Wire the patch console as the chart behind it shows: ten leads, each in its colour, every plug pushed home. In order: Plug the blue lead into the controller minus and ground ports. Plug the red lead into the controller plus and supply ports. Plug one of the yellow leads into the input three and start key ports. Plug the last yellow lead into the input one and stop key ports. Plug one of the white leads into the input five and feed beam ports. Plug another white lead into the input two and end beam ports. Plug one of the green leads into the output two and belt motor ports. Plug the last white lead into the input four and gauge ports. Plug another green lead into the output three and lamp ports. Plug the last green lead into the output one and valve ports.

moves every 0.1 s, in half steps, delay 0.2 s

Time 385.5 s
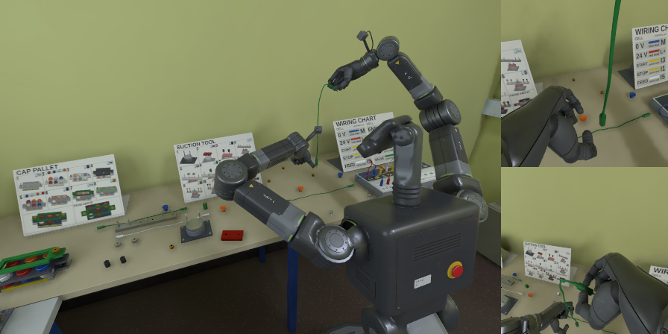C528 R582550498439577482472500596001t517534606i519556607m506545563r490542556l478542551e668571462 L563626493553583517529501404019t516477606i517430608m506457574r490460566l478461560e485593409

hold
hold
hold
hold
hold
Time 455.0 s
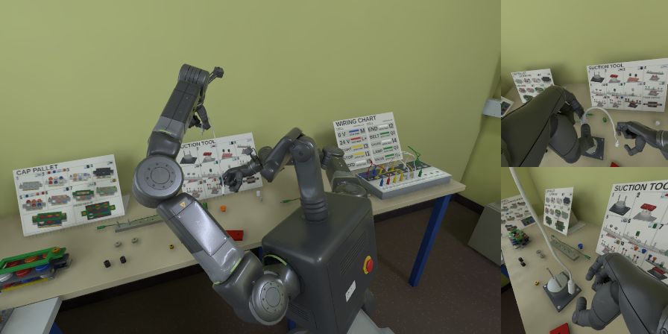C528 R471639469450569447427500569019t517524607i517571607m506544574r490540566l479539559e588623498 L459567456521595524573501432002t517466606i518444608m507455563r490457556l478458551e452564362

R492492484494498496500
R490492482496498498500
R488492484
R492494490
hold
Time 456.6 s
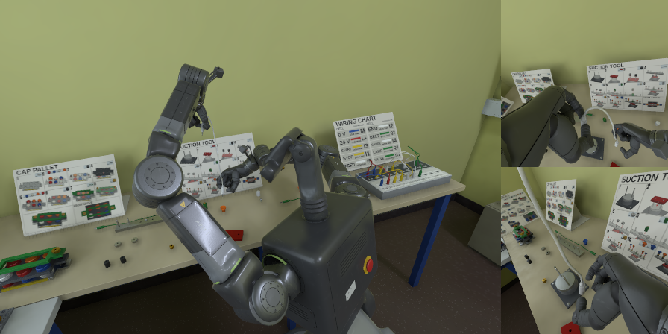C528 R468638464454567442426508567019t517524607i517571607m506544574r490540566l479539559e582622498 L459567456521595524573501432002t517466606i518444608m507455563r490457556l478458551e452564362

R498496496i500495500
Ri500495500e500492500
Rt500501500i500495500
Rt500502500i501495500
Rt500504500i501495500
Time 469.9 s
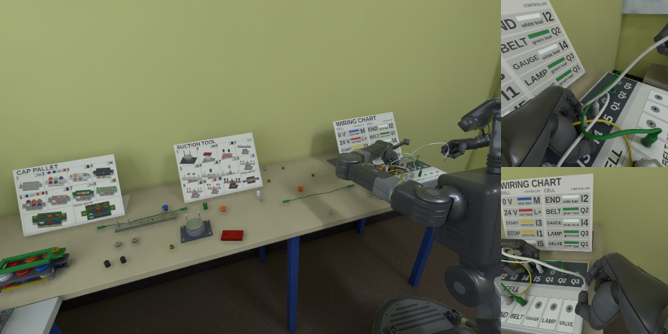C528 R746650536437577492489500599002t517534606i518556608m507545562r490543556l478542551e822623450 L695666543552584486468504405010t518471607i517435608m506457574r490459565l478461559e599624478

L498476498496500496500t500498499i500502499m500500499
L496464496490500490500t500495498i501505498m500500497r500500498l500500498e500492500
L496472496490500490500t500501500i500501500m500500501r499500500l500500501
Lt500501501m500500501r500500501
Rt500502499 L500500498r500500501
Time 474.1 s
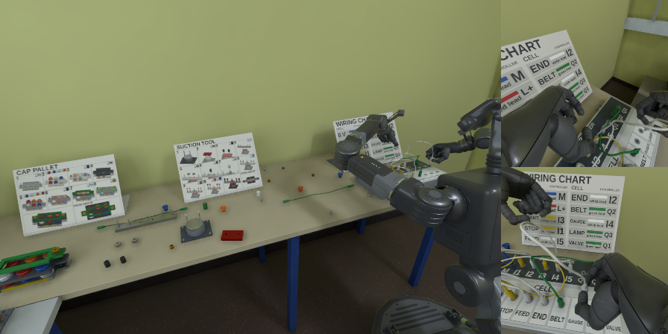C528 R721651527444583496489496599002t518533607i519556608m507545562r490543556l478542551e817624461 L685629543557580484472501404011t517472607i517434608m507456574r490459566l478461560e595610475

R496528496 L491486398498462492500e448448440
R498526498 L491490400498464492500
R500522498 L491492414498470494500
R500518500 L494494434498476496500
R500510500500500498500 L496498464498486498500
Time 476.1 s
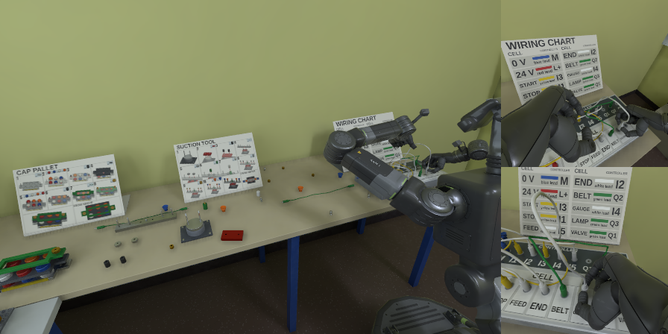C528 R719663526444583496488497599002t518533607i519556608m507545562r490543556l478542551e817627462 L682622514564576507511500401011t517472607i517434608m507456574r490459566l478461560e580593458

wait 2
R498500498t500508496i502490493
Rt500509496
R498502498
R500504498
R500504498
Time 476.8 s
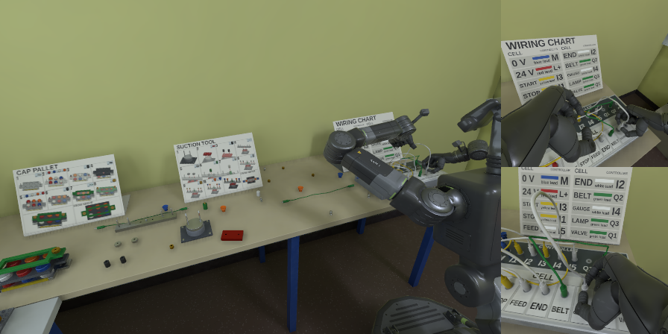C528 R719664526444583496488497599002t518533607i519556607m507545562r490543556l478542551e817627463 L682622514564576507511500401011t517472607i517434608m507456574r490459566l478461560e580593458

R500506498
R498506498
R498508498
R498508498
hold
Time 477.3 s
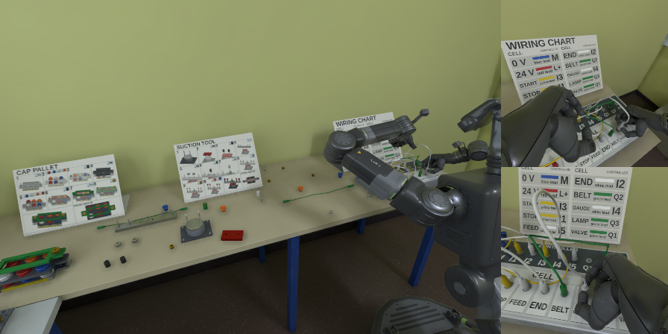C528 R719664526444583497488496599002t518533607i519556607m507545562r490543556l478542551e817627462 L682622514564576507511500401011t517472607i517434608m507456574r490459566l478461560e580593458

R500504498
hold
hold
hold
R498500498t500505498i501495497
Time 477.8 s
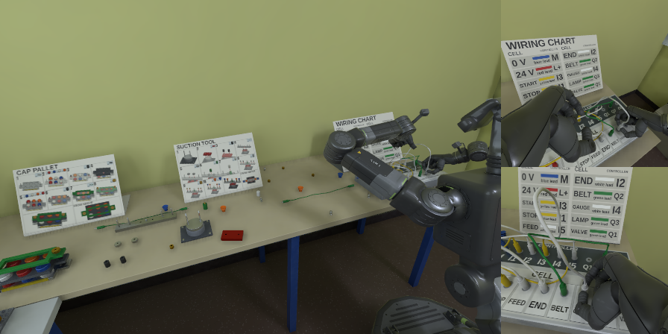C528 R719665526444583497488496599002t518533607i519556607m507545562r490543556l478542551e817627463 L682622514564576507511500401011t517472607i517434608m507456574r490459566l478461560e580593458

R498496498t499500500i500499500
R500490498496502504500t500499500i500501500
R500482496492502506500t500498500i500502500
R500476496t500497500i500502499
R500476496t501497500i500503500
R500484496t500498500i499504500m500499502r500499502l500499501
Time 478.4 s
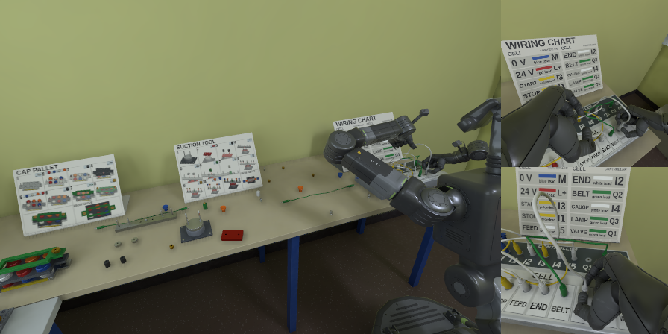C528 R719664526442581494489499599004t517532607i519557608m507545562r490543556l478542551e817627462 L682622514564576507511500401011t517472607i517434608m507456574r490459566l478461560e580593458

R498494496t500501499m500499507r500499504l500498504
Rm500498507r500497504l501498506
Ri500501500m500499507r500499506l500500504
Rt500503500i500498500m499500506r500499507l501499506
R500498500t500505500i501496500
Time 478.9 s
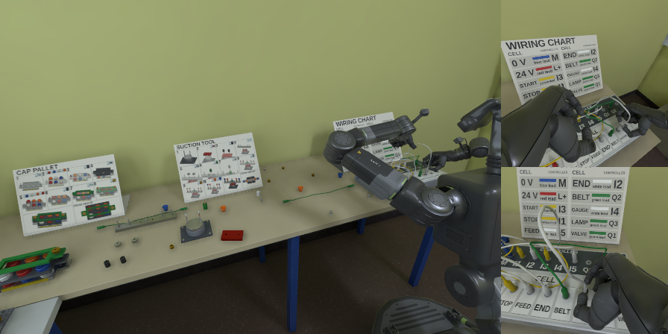C528 R719661525442581494489500599007t518531606i518562607m507544568r490541559l478540554e817626462 L682622514564576507511500401011t517472607i517434608m507456574r490459566l478461560e580593458

R502498500498498502500
Ri501495500
R500500498500500500500t500502500i500495500
R498502498i500495500
R498506498t500502500i500495500
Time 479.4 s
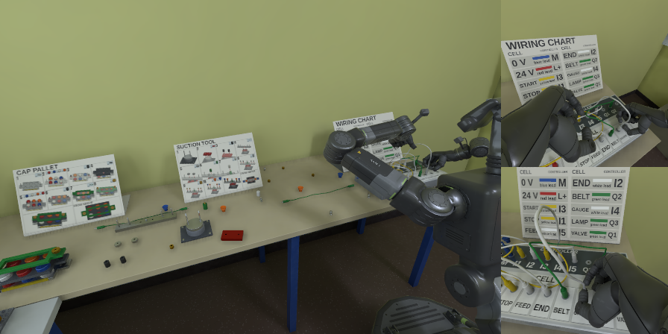C528 R719661526441581493488501599000t518536606i519558608m506543574r490540566l479539560e817626462 L682622514564576507511500401011t517472607i517434608m507456574r490459566l478461560e580593458

R498508498t500499499i500499499
R500512498t500503498i501496497m500500499r500500498l500500498
R500516498t500507496i502493495m500500497r500500497
R500520498t500509496i502492496l501500497
R498522498i501491496m500500497r500500497l501501497
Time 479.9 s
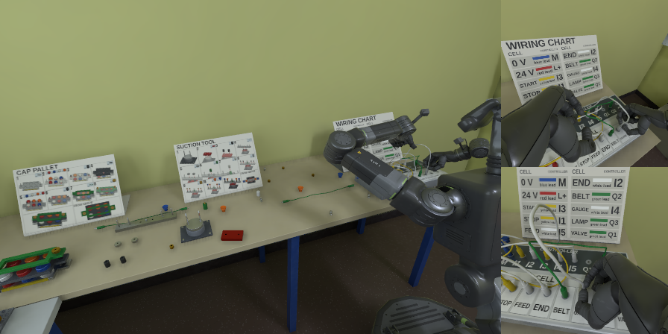C528 R719662526441581493489500599000t519536605i519555607m506543574r490540566l479539560e817627462 L682622514564576507511500401011t517472607i517434608m507456574r490459566l478461560e580593458

R498524498m500500497r500500497
R498520498m500500497r500500497l500500498
R500522496m500500497r500500497l500500498
hold
Rm500500497r500501497l500501498 L500498500
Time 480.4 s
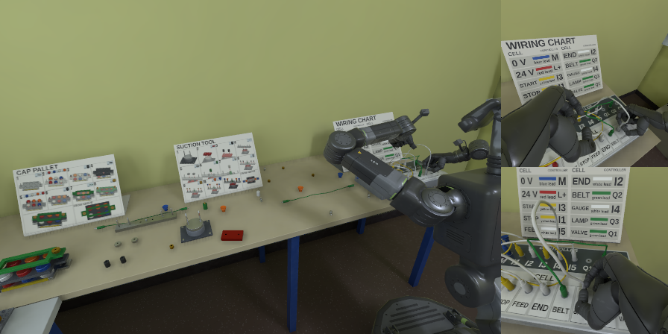C528 R719663526441580494489499599000t519536605i519555607m506544569r490540561l479540555e817627462 L682622514564576507511500401011t517472607i517434608m507456574r490459566l478461560e580593458

hold
Rm500500497l500501498
Rt500507498i501493497
R500520496t500502499i501497499m500500501l501500500 L496494500
R500516496t500499500i500501500r500500501l500499501 L490490498
R500510498t500498500 L486486496500498500500
R500504498t499497501i499502501l500500501 L484484496
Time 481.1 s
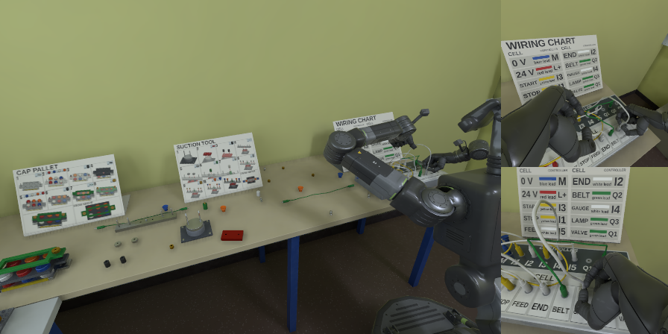C528 R719663526441581494489499599000t519536604i519555606m506544564r490541557l479541552e817627462 L682621514564576507511500401011t517472607i517434608m507456574r490459566l478461560e580593458

R500496496t499496501i499503501 L484482494
R502490496t499493503i498509502m500500502r500500501l500500501 L482482494500498500500
R508482498t498492502i498512502m500501504r500500502l500499503 L480482494
R516476498t499497501i499508501l500499504 L480482494e490494484
R528466490i500503500m500500506r500500502l501499504 L482482494e494492486
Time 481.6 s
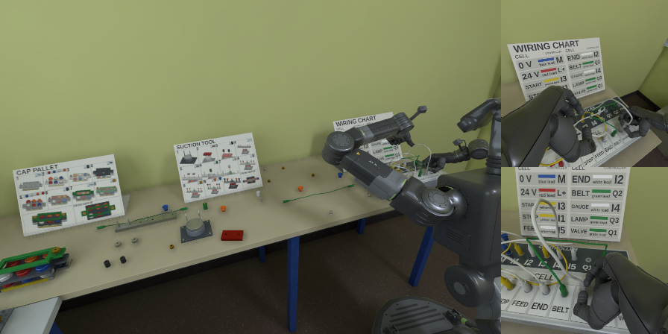C528 R719663526442581493489501599005t519531605i519558606m506544566r490541559l478540553e817627462 L678618514564576508513500401011t517472607i517434608m507456574r490459566l478461560e577593454

R536458480r500500502l501500503 L482484494500498500500
R544450468i500499500m500499504 L482484494
R550442460r500500502l500500502 L482484494
R558436458m500500501r500500502l500500501 L480484494500498500500
R560428460 L480484494
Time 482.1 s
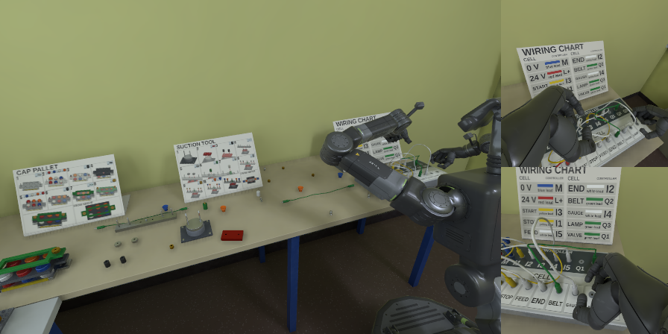C528 R727654522441581493489500599011t518528606i518566607m506543573r490541562l479539558e821624453 L673614513564576509514500401011t517472607i517434608m507456574r490459566l478461560e575591451

R554422460r500500502 L482484494
R538418462 L482482496
R488430476498496502500r500500502 L482484494500498500500
R436446490 L480484494
R402464501498496502500 L480484496500498500500
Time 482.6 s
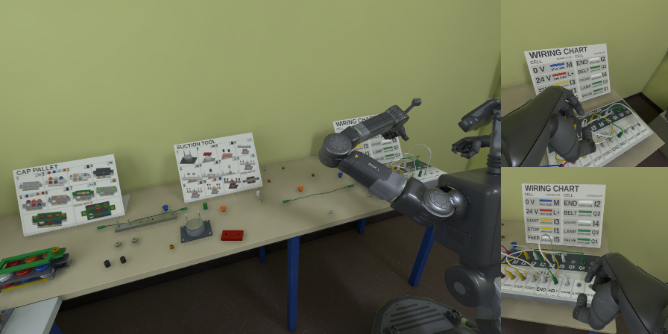C528 R741635511441581494489500599011t518528606i518566607m506543574r490541565l479539559e825621436 L669610512564576509515500401011t517472607i517434608m507456574r490459566l478461560e572591448

R392472505500496504500e463486610 L480484498
R392476507500496504500e455480606 L482482496
R394474505500496504500e445478604 L482482492502498500500
R396476503e439474598 L482484492
R396476505500498504500 L482484494500498500500
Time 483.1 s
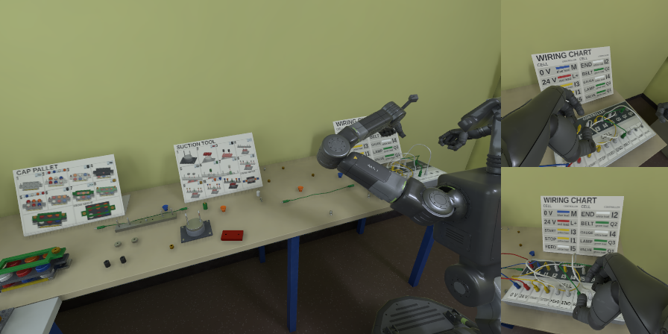C528 R719626512440579491485501599011t518528606i518566607m506543574r490541566l479539559e818619461 L664606512564576510516500401011t517472607i517434608m507456574r490459566l478461560e571591445

R396478505500498504500 L480484494
R400478505500498504500 L482482494
R412480503500498504500 L486484494
R434484502500498502500 L490488496500498500500
R464490500 L494494496
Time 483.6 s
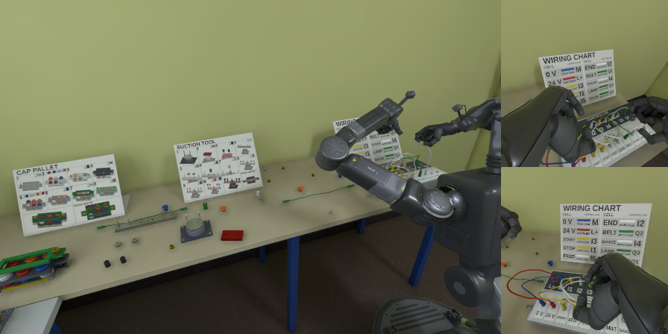C528 R691620514438577489483501599011t518528606i518566607m506543574r490541566l479539559e799612485 L659602510564576511517500402011t517472607i517434608m507456574r490459566l478461560e569591442

hold
hold
hold
hold
hold
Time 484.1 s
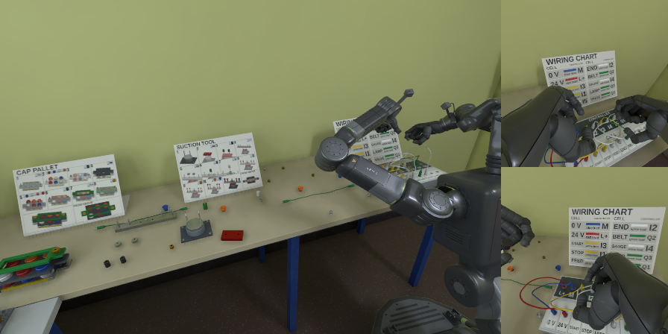C528 R682618515437577488482501598011t518528606i518566607m506543574r490541566l479539559e791610491 L658600510564576512518500402011t517472607i517434608m507456574r490459566l478461560e568591441

hold
R502498500 L502498500
hold
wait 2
B500501501
B502508509
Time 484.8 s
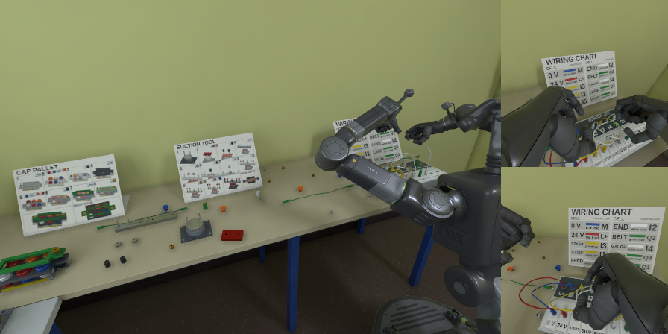C528 R682618515437577488482501598011t518528606i518566607m506543574r490541566l479539559e791610491 L658600510564576512518500402011t517472607i517434608m507456574r490459566l478461560e568591441

B505521524
B508535541
B510548556
B511556565
R496498494 L496498494 B511558568
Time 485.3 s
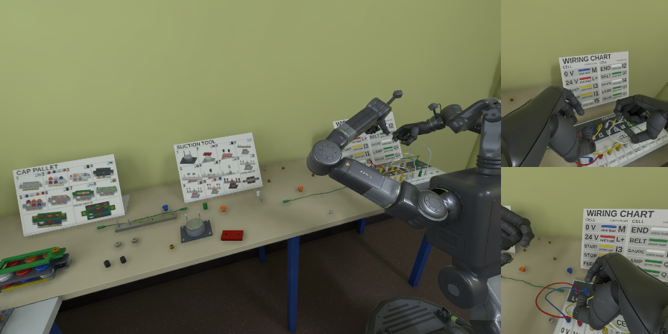C528 R663618514438576483474501597011t518528606i518566607m506543574r490541566l479539559e776610497 L639600508562577517527500404011t517472607i517434608m507456574r490459566l478461560e557592433

B511556566
B510550559
R508496500500500502500 L510496500500500502500 B508541548
Le502494498 B506527532
B503512515
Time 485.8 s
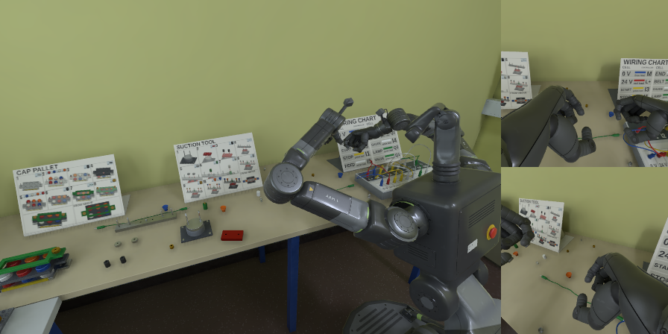C528 R605618501444577469452501588011t518528606i518566607m506543574r490541566l479539559e721610512 L583601489557576532548500412011t517472607i517434608m507456574r490459566l478461560e523591398

hold
hold
hold
hold
hold
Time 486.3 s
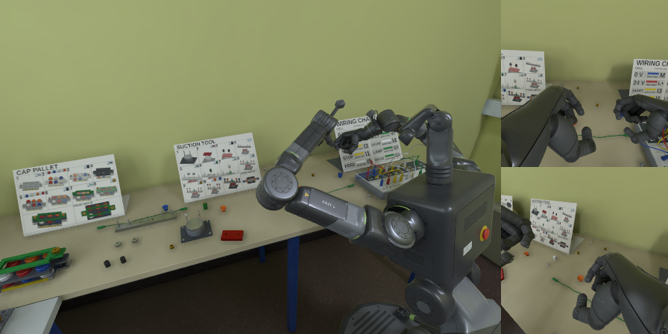C528 R598618499445576466448501586011t518528606i518566607m506543574r490541566l479539559e708610514 L577600486555577534552500414011t517472607i517434608m507456574r490459566l478461560e517590389

R500498498
hold
hold
hold
hold
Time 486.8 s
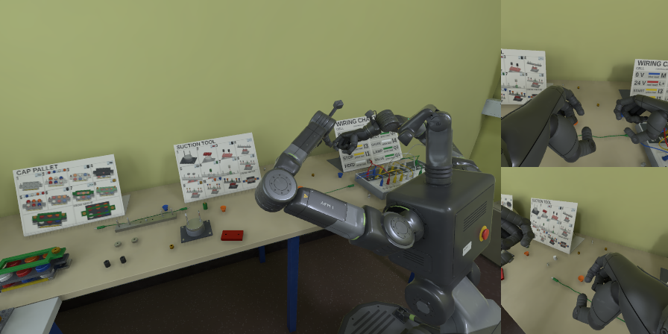C528 R596618498445577466448501586011t518528606i518566607m506543574r490541566l479539559e707610514 L575601485555576534552500415011t517472607i517434608m507456574r490459566l478461560e516591388

R510494498t499495500i499505500 L486520502496502508500t499505500i499495500
R520490498 L470544508492506516500
R530488500 L456566514490510522500t500504500
R534486500 L448580518488512528500i500499500
R536484500 L444586518486512532500e494518510
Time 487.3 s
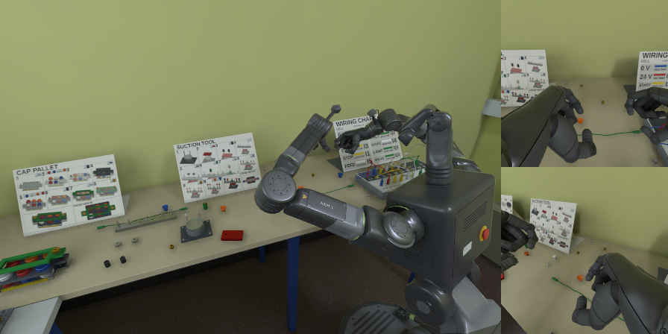C528 R599617498445577466448501586017t517524606i517570607m506543574r490541566l479539559e709610514 L571607487550582529549501413017t516476607i517430608m507456574r490459566l478461560e516592389

R538484498 L442588518486512532500
R538486498 L444586518486512532500
R538484500 L444588518486512532500
R538484500500498500500 L444588518486512532500
R538484500 L442590518486510532500e500518526
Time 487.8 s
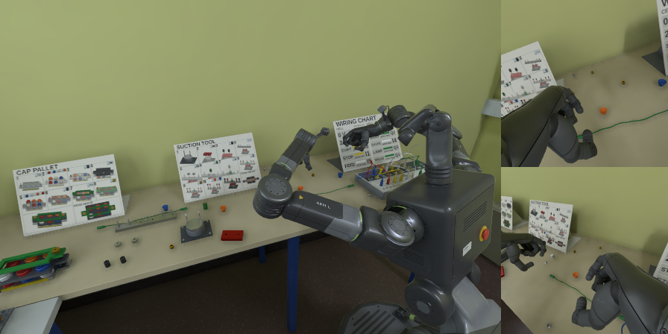C528 R609614498445576466448501586018t517523606i517571607m506543574r490541566l479539559e717611511 L555631492527595514539502408018t517476607i517429608m507456574r490459566l478461560e514598392

R536484498 L444588516488510528500e500520524
R536484498 L446588516490510526500e500522524
R536486498 L452584512492506518500
R536486500 L460570510498504510500
R532486500502500500500 L468558506500500504500
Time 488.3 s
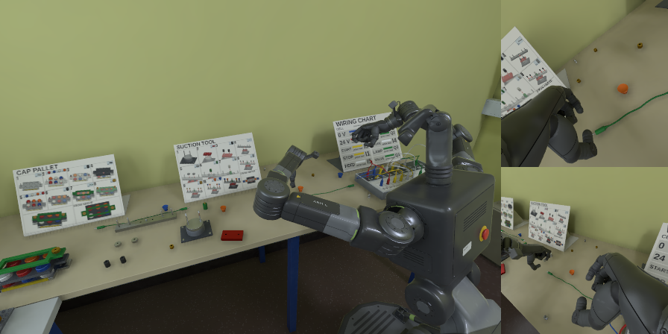C528 R618610498445576466448500585018t517523606i517571607m506543574r490541566l479539559e726611507 L539655496503600501529500404018t517476607i517429608m507456574r490459566l478461560e514604399

R524488498 L476544504
R514492498 L486524502
hold
R500498498 L500498500
hold
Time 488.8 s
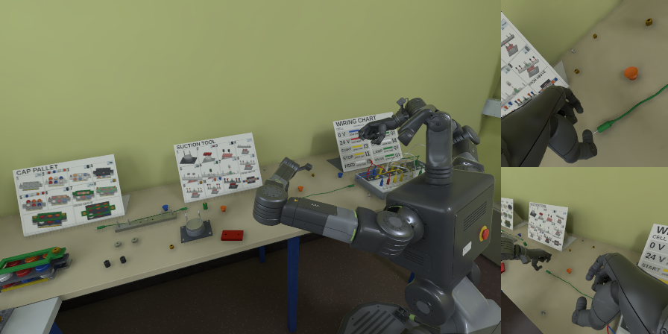C528 R624608499445577467448500585018t517523606i517571607m506543574r490541566l479539559e731612503 L533667498500600500528500404018t517476607i517429608m507456574r490459566l478461560e513611400

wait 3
L500496498
hold
L500496498
hold
hold
L508514496t500495500i500505500
L516530494t500497499i500503499m500500499l501500499
L518544494t500498500i500502500m499500500l501500500e500514508
L516546496t500501500i500501500e502514512
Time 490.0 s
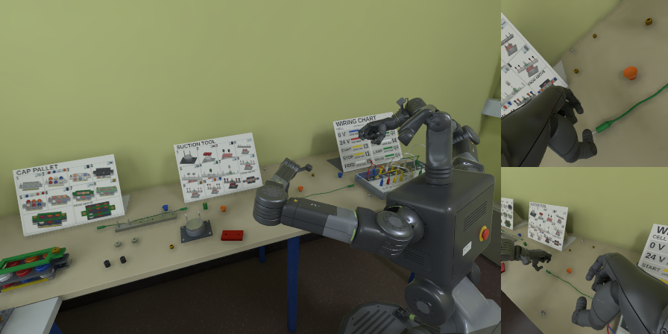C528 R624608498445577467448500585018t517523606i517571607m506543574r490541566l479539559e731612503 L534669498500600501528501404015t517474607i517432608m507456574r490459566l478461560e513611400

L510540496t500497499i501505499m500500499r500500499l500500498
L506530496t500498500i500502500m501500500r500501500l500500499
L502520496t500497499i500503499
L500512498t500500501i499499501m500500501l500500501
L500508500i500499501
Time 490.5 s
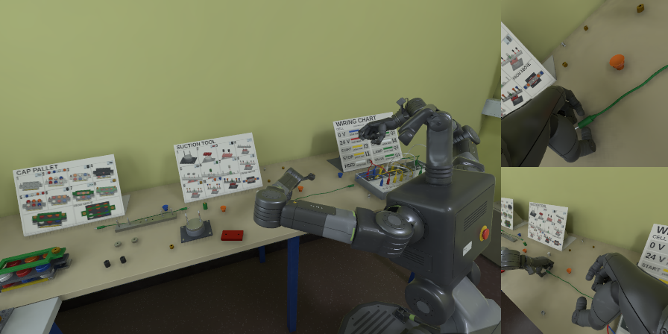C528 R624608499445577467448500585018t517523606i517571607m506543574r490541566l479539559e731612503 L536680497500600500528500404010t517471606i518435607m507456573r490460565l479461559e513615402

L500504500
L500502498
hold
Lt501501500
hold
Lt501497500i500502501
L500500498t500495501i500504501
L502498498
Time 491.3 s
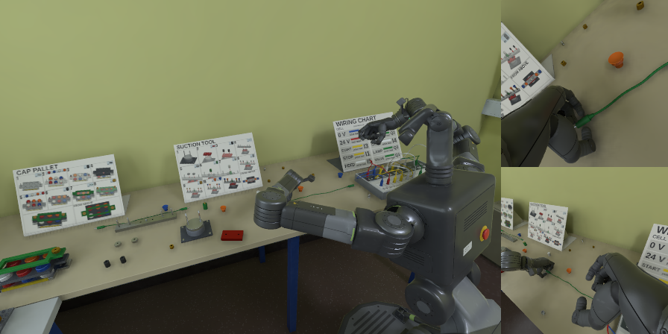C528 R624608499445577467448500585018t517523606i517571607m506543574r490541566l479539559e731612503 L536681498500600501528501404011t517472606i518435607m506456574r490460566l479461559e513616402

Lt500497500i501505500
Lt500498500i501505500
Li500505500
Lt500498500i500505500
Lt500501499i500501499
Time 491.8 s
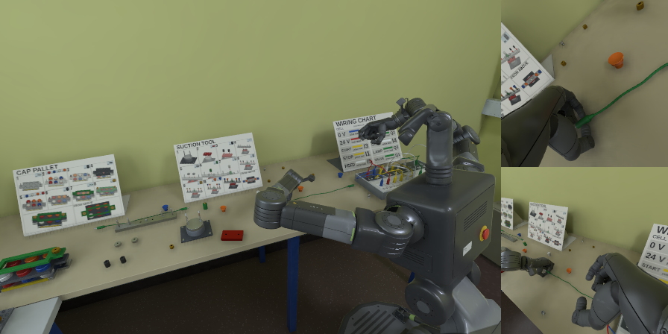C528 R624608499445577467448500585018t517523606i517571607m506543574r490541566l479539559e731612503 L536681498500600501528501404003t517466607i519441608m506456574r490460566l479461559e513616402

Lt501498498i501502498m500500497r500499498l500500498
Lt501497497i501503497r500500497l501500497
Lt501495498i501504499m500500497
Lm500500497r500500497l501499497
Lm500500497r500500497
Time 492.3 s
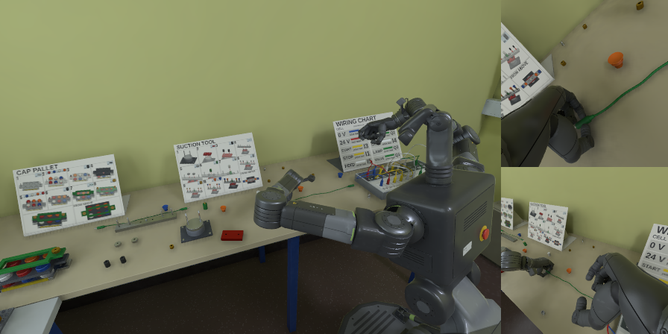C528 R624608499445577467448500585018t517523606i517571607m506543574r490541566l479539559e731612503 L536681498500600501528500404001t518466606i519443607m506456572r490460564l479461558e513616402

R500498498 L500496498i500504499m500500497l500500498
R494500500 L500492498t500495498m500500497r500500497l500500498
R486500502 L500484498
R478502504500498498500 L500476498i501505498m500500497r499499497l500499498
R474502504 L500470498500500498500
